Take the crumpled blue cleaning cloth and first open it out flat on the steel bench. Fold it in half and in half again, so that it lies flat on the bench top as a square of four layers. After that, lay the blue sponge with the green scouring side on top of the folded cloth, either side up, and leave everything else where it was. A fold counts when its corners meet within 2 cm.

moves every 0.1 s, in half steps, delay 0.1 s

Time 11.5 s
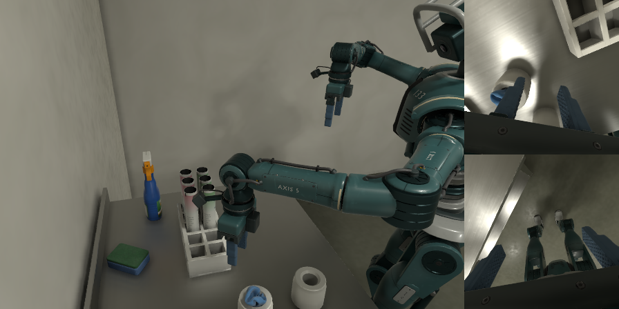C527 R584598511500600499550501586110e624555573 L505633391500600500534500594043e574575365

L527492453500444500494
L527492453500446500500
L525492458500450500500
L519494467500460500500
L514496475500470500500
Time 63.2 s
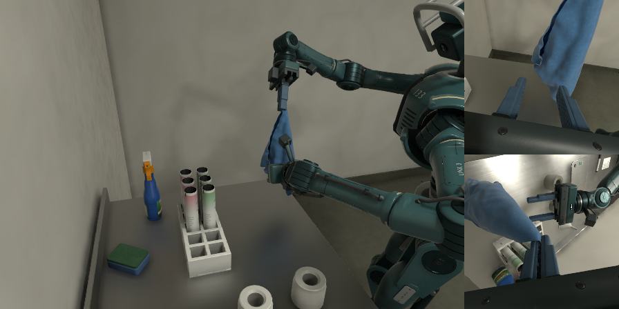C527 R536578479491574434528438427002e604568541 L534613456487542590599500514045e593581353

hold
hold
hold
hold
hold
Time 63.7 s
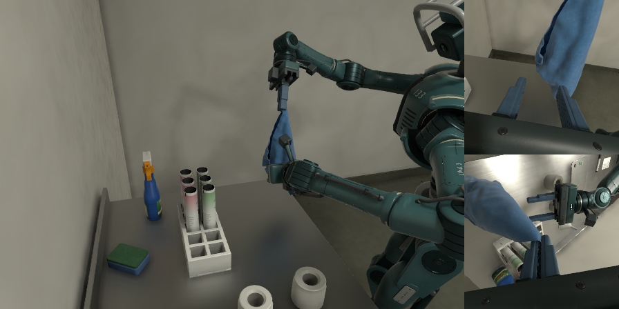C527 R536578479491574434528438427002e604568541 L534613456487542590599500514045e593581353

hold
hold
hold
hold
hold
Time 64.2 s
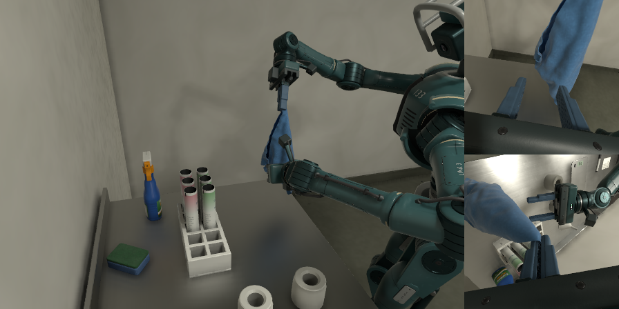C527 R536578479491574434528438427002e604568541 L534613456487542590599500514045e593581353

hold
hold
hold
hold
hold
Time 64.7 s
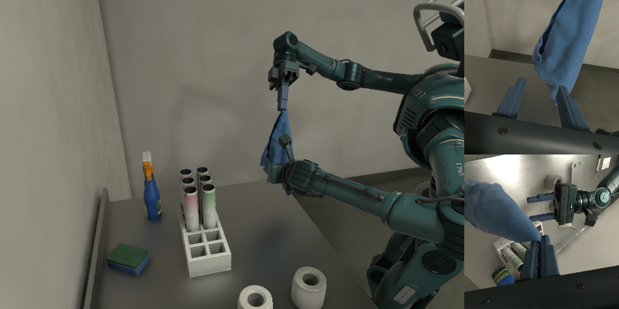C527 R536578479491574434528438427002e604568541 L534613456487542590599500514045e593581353

hold
hold
hold
hold
hold
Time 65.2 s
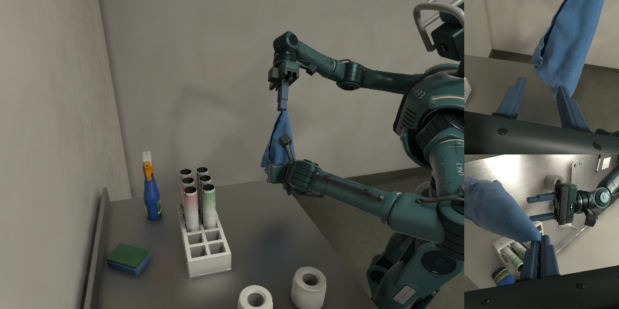C527 R536578479491574434528438427002e604568541 L534613456487542590599500514045e593581353

hold
hold
hold
hold
hold
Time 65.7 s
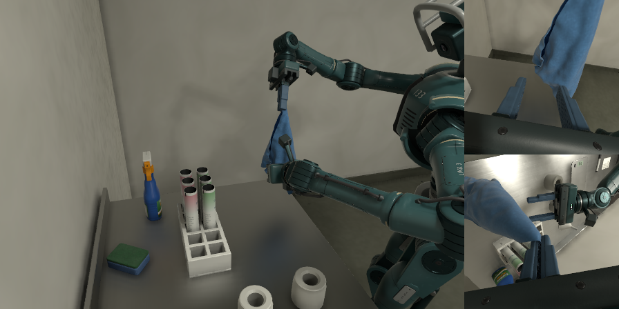C527 R536578479491574434528438427002e604568541 L534613456487542590599500514045e593581353

hold
hold
hold
hold
hold
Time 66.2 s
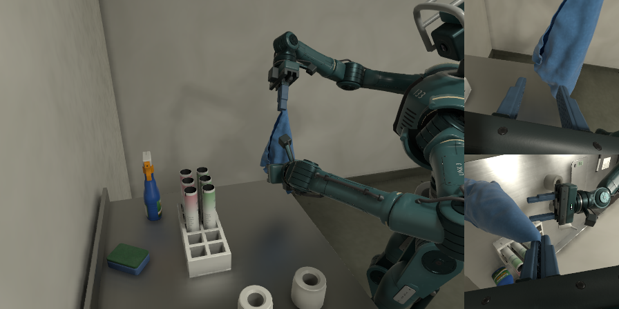C527 R536578479491574434528438427002e604568541 L534613456487542590599500514045e593581353

hold
hold
hold
hold
hold
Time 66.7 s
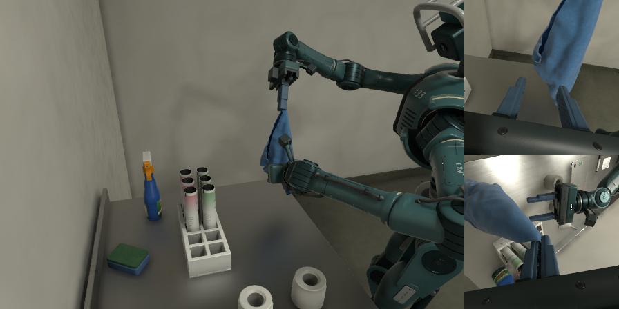C527 R536578479491574434528438427002e604568541 L534613456487542590599500514045e593581353

hold
hold
hold
hold
hold
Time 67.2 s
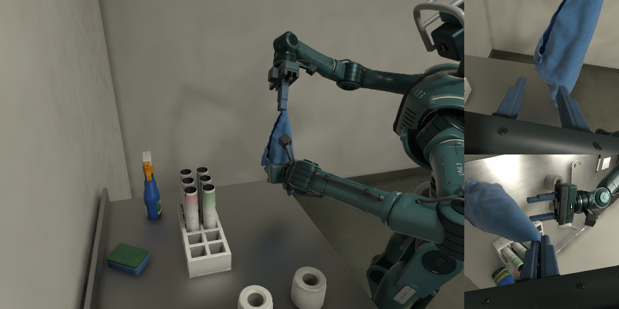C527 R536578479491574434528438427002e604568541 L534613456487542590599500514045e593581353

hold
hold
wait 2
L499502504500500500496
L490504520502498501500
L480506540504498501495
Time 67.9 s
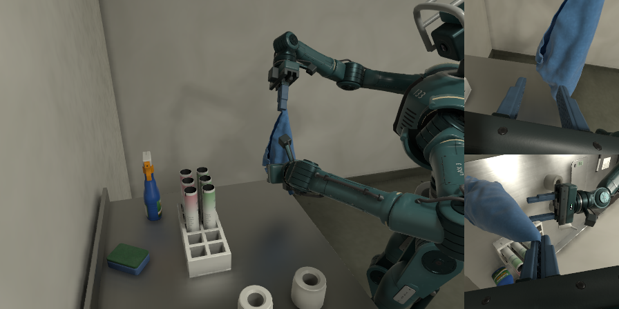C527 R536578479491574434528438427002e604568541 L534613457487542590599500514041e593581353

L474508550504498501500
L472508549504496501496
L476508546504496500500
L479506543504496500500e454486529
Re500502500 L484504535e469496524
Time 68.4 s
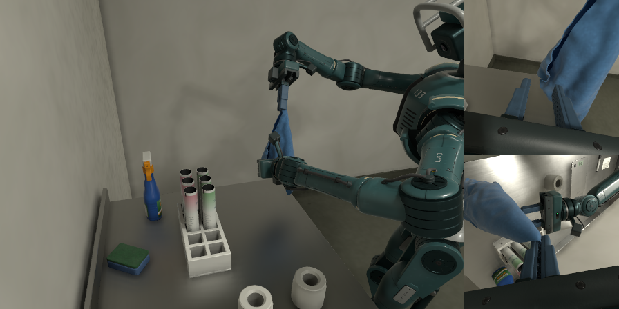C527 R536578479491574434528438427002e604568541 L528615469485538591599500517032e579575361

L492502527e476498517
Re499498502 L496500522e482500514
L496498522
L495500524
L495500524
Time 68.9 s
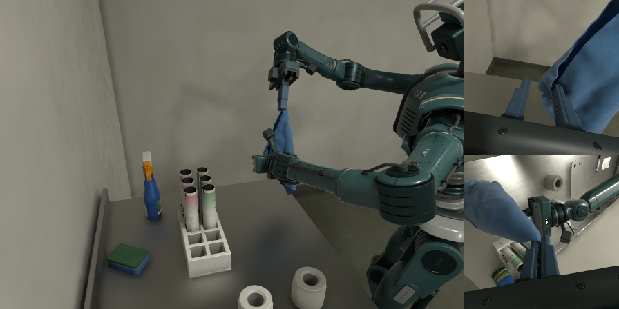C527 R536578479491574434528438427002e605568541 L525615477484537591598500518032e572574366

L496500522
L497500520
L499500513
L500500504
hold
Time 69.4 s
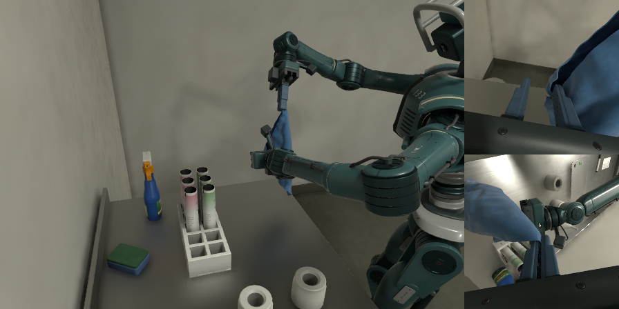C527 R536578479491574434528438427002e605568541 L524615483484537591598500518032e568573370

hold
hold
hold
hold
hold
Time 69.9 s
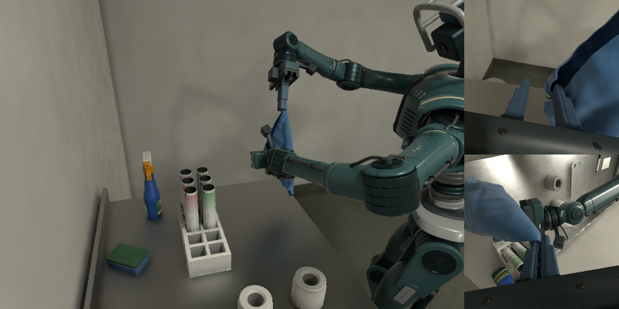C527 R536578479491574434528438427002e605568541 L524615483484537591598500518032e568573370

hold
hold
hold
hold
hold
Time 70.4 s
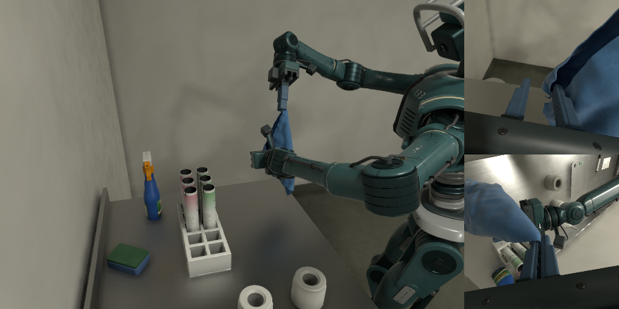C527 R536578479491574434528438427002e605568541 L524615483484537591598500518032e568573370

hold
hold
hold
hold
hold
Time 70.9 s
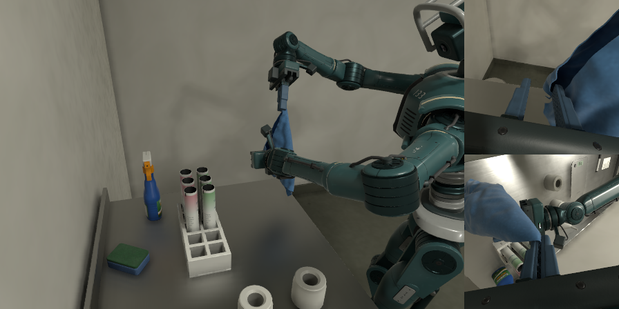C527 R536578479491574434528438427002e605568541 L524615483484537591598500518032e568573370

hold
hold
hold
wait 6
Re500502500 L499494504e500506500
L500490506
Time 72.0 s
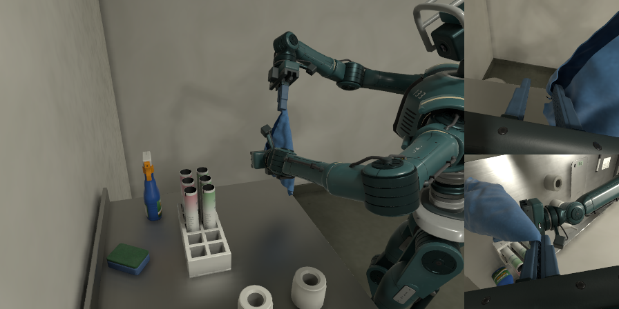C527 R536578479491574434528438427002e605568541 L524615483484537591598500518032e568573370

L499494508
L498500512
L496506509506500502500
L496510505510500502500
L497512501512500502500
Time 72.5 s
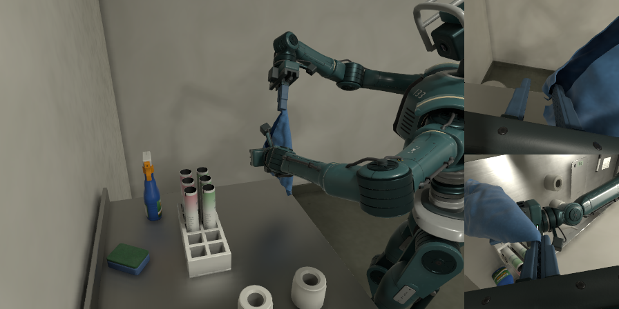C527 R536578479491574434528438427002e604568541 L523615486483535592598500518032e567575371

L497512501512500502500e504536500
L497512503512500502500e507544498
L497510501510500502500e510544497
L499506497506500500500e507526498
hold
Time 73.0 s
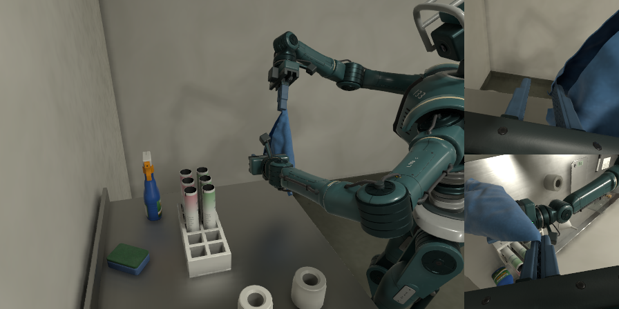C527 R536578479491574434528438427002e604568541 L522618486483525595598500518032e569585370

L499500502
L499500502
hold
hold
hold
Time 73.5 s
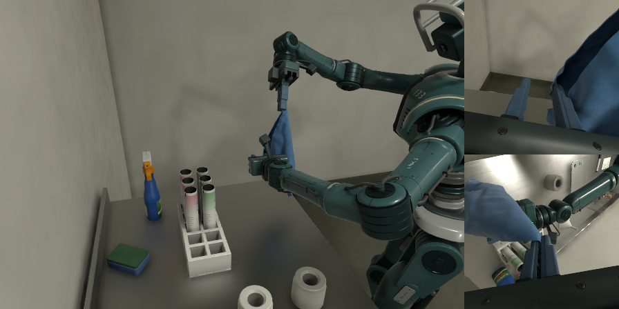C527 R536578479491574434528438427002e604568541 L522617486483524596598500518032e569586370

hold
hold
hold
hold
hold
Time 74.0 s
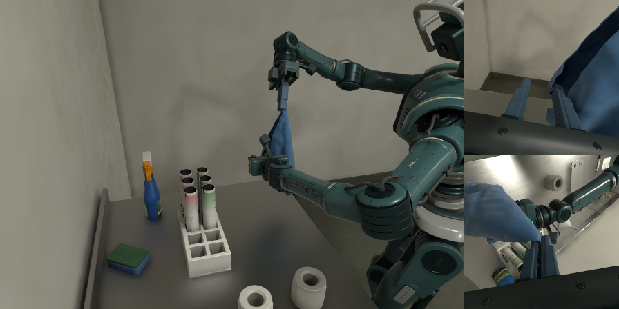C527 R536578479491574434528438427002e604568541 L522617486483524596598500518032e569586370

hold
hold
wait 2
R498500506500504500500 L496500477492498499500
R498500512500510500500 L492498454482498497500
R497500514500512500500 L490496443478498496500
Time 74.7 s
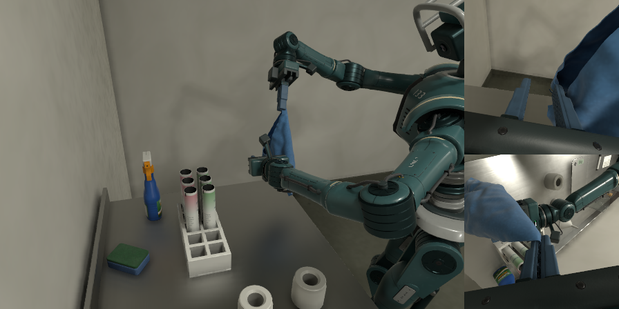C527 R536578480490574434526438426002e605568541 L522618482482529594598500518032e570584369

R495502513500512500500 L490500443476496495500
R493502512500514500500e507502522 L492502448476496495500
R493502512500518500500e506502524 L495502457478498496500
R495502513500528500500e509508531 L499506474479494494500
R493502517500538500500e513506539 L502510490478490491500
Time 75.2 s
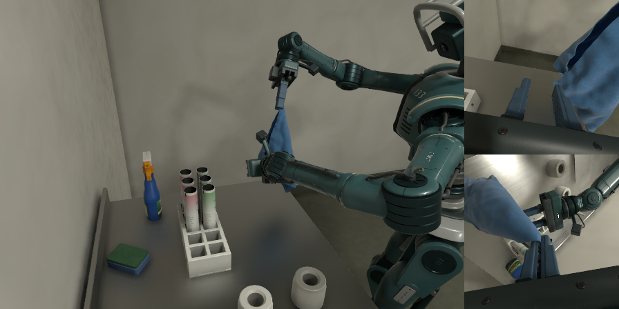C527 R534579483480575437514438423002e606569547 L520618469481549585598500521032e575577364

R491500518500542500500 L504512500477486493500
R491500518498542499500 L507514505475484492500
R493502517498542499500 L506514507476482491500
R493504519500542500500 L505514508477482493500
R493502519500544500500 L511512511484486496500
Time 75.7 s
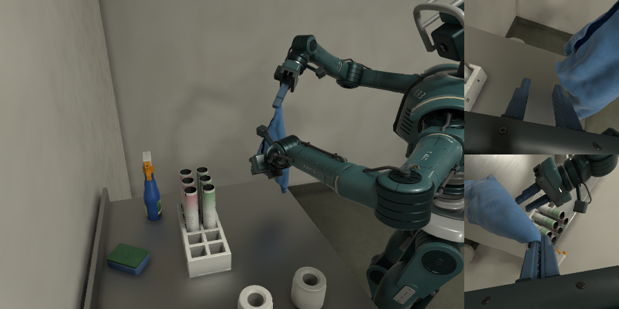C527 R532579488456574449483438424002e610571556 L521622469475569568593499536032e573576366

R493502519501544498500 L515510512493488497500
R493502519501542498500 L522508515500490500500
R493502519500542500500 L528508517505492504500
R492502521500544500500 L531506520509492505500
R493504519501544498500 L533506521510492506500
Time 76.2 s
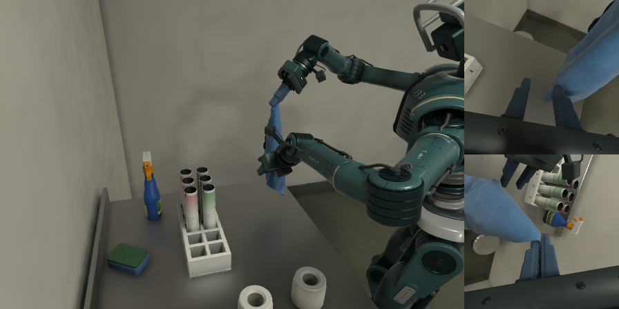C527 R530580493439574472454438437002e611567559 L527624473467570563589501545032e570577368

R494502515501544498500 L533506519509492504500
R496502511500544500500 L531504520509492504500
R496502509500544500500 L531504520509494505500
R496502511498544499500 L533506521509494505500
R494502510498544499500 L533506521510492506500
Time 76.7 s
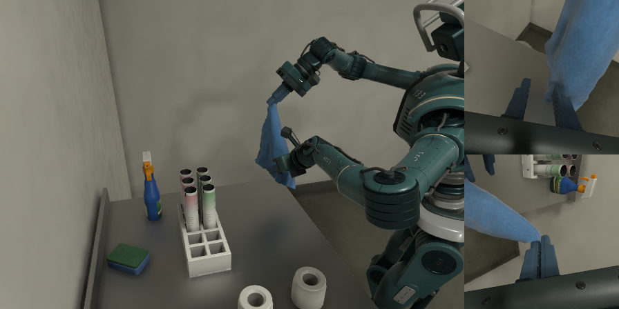C527 R529580497433574499432438461002e610562555 L535626479459563566586501552032e570579369

R494502510500544500500 L531506520510492506500
R496502509501542498500e492476460 L530504518509492504500
R498502510501542498500e492478458 L527504519509492505503
R498500510500542500500 L522504519512494509500
R496502509500544500500 L519504518517496511504
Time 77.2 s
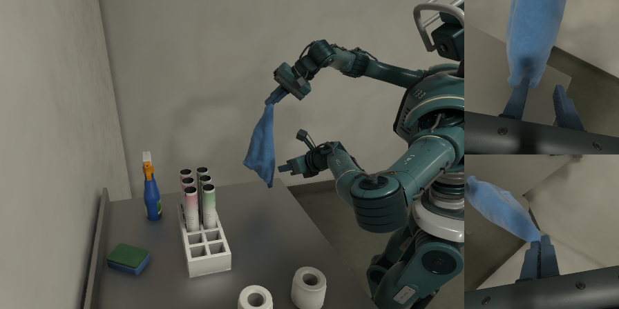C527 R528581500439575526422438492002e607557544 L543627484451554568581501558035e567584372

R497502507500544500500 L514502514522498515500
R499502508500542500500 L512500513523500518505
R500500506500536500500 L512498513521502517500
R500502504500528500500e498488456 L508500512520502514500
R501504503503522499500e511458461 L505500508517500511500
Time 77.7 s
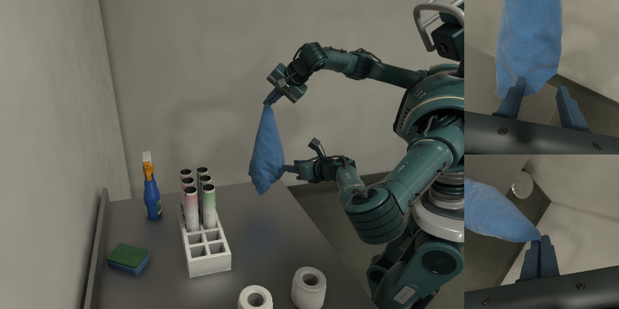C527 R527581502453575547424438522002e605556530 L547627488444531577581500559044e567592374

R500502504500514500500e513454477 L504498506510500508500
hold
hold
hold
hold
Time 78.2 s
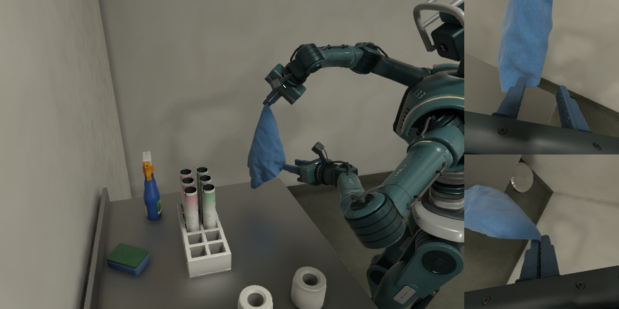C527 R527581503457574551427438528002e607549524 L547627489443524578581500559044e568595374

hold
hold
hold
hold
hold
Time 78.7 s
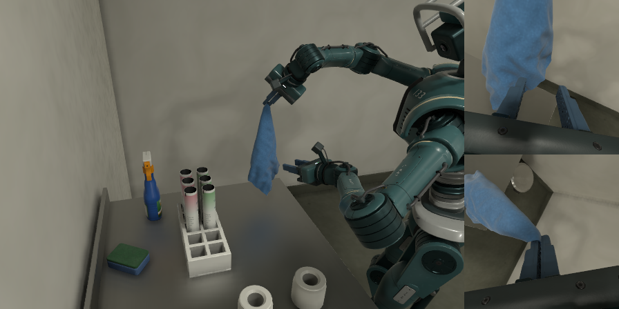C527 R527581503457574551427438528002e607549525 L547627489443524578581500559044e568595374

hold
hold
hold
hold
hold
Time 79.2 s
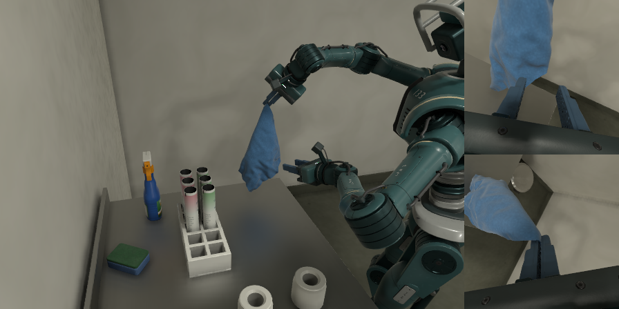C527 R527581503457574551427438528002e607549525 L547627489443524578581500559044e568595374

hold
hold
hold
hold
hold
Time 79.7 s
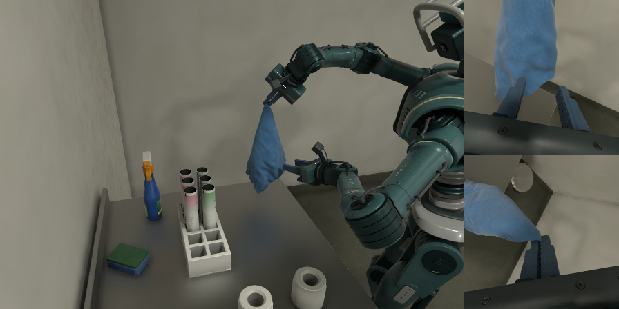C527 R527581503457574551427438528002e607549525 L547627489443524578581500559044e568595374

hold
hold
hold
hold
hold
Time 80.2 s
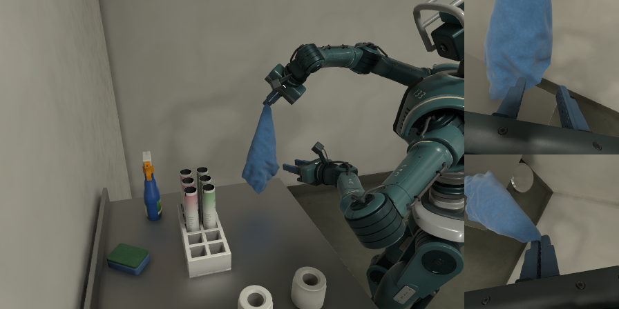C527 R527581503457574551427438528002e607549525 L547627489443524578581500559044e568595374

hold
hold
hold
hold
hold
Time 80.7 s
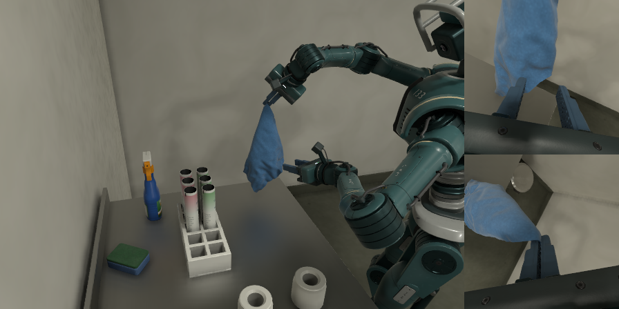C527 R527581503457574551427438528002e607549525 L547627489443524578581500559044e568595374

hold
hold
hold
hold
hold
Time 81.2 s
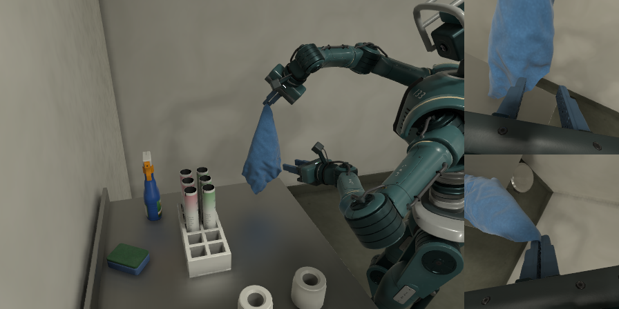C527 R527581503457574551427438528002e607549525 L547627489443524578581500559044e568595374

hold
hold
hold
hold
hold
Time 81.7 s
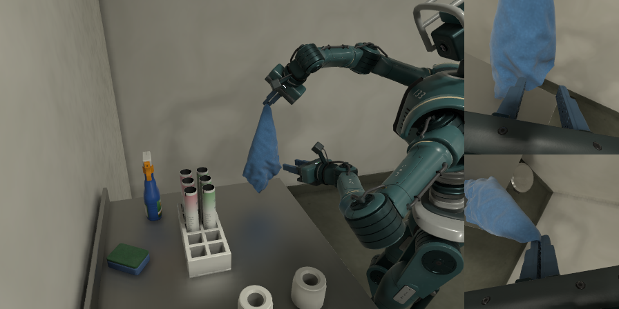C527 R527581503457574551427438528002e607549525 L547627489443524578581500559044e568595374

hold
hold
hold
hold
hold
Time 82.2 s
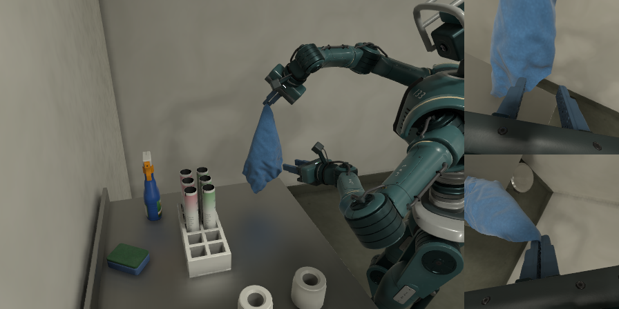C527 R527581503457574551427438528002e607549525 L547627489443524578581500559044e568595374

hold
hold
hold
hold
hold
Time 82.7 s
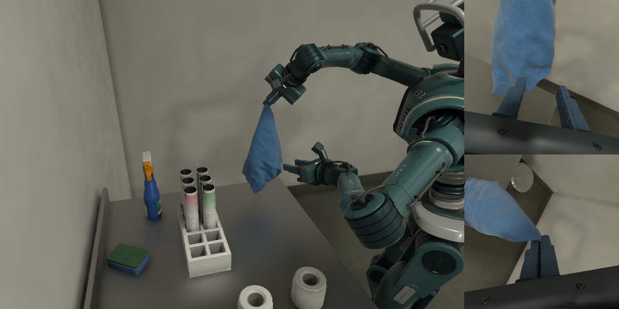C527 R527581503457574551427438528002e607549525 L547627489443524578581500559044e568595374

hold
hold
hold
hold
hold
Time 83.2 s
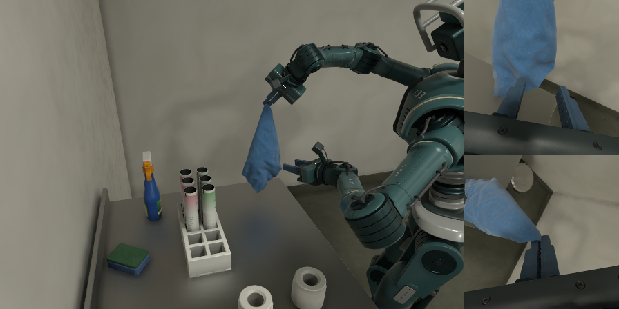C527 R527581503457574551427438528002e607549525 L547627489443524578581500559044e568595374

hold
hold
hold
hold
hold
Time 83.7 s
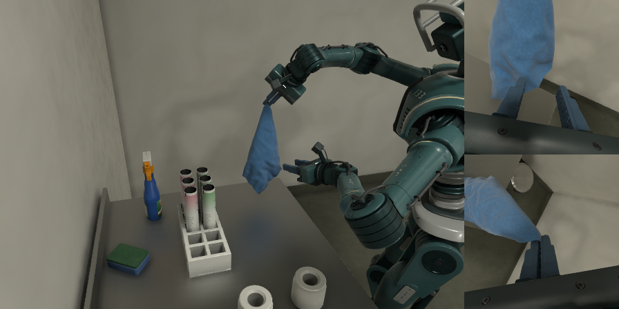C527 R527581503457574551427438528002e607549525 L547627489443524578581500559044e568595374

hold
hold
hold
hold
hold
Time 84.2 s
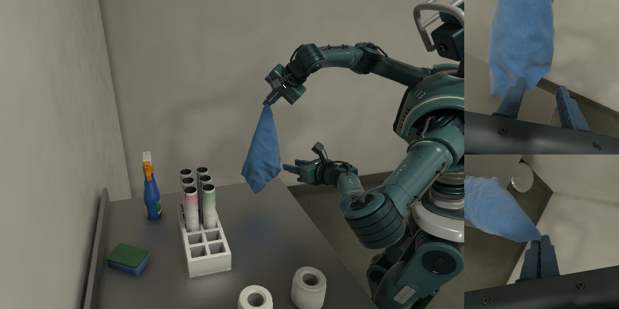C527 R527581503457574551427438528002e607549525 L547627489443524578581500559044e568595374

hold
hold
hold
hold
hold
